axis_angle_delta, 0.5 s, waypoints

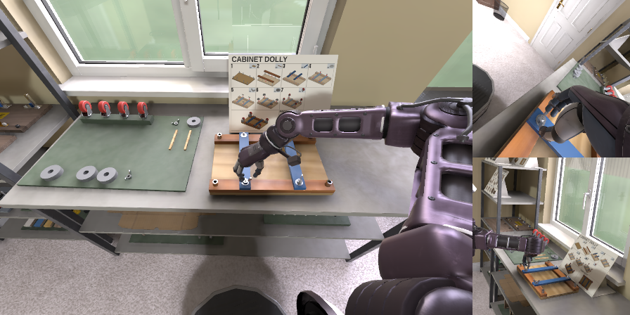R 440 -147 89, 0 -1 -100, 15 99 -1, 25, tips 13 22 105, 20 60 106, 5 59 106, -8 34 56, -18 33 50. Base. Head -15 49. Camera 126 -23 555, 63 -17 -75, -26 -97 0

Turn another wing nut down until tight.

position: 0.2 0.8 -0.2; rotation: 0.01 0.01 1.00 49.7; gripper: 1.1; thumb: 0.1 1.2 -0.3; index: -0.1 -0.9 -0.2; middle: 0.0 -0.8 -0.2; ring: 0.0 0.0 -0.1; little: 0.0 0.0 -0.1
base: 0.0 0.0 0.0
head: 0.1 0.0
